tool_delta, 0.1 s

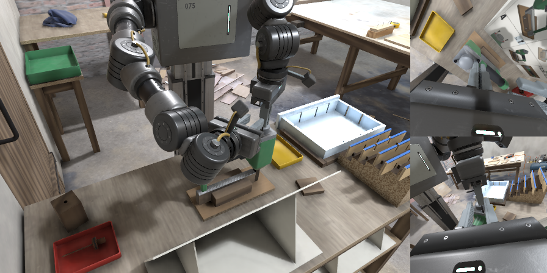R 116 379 545, 55 17 82, 83 0 -56, 24. L 158 419 606, 0 100 0, -53 0 -85, 3. Base. Camera 687, 0 61 79, 100 -1 0

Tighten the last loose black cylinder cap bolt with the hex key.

R500500500 L500499494500500463497 B500500500
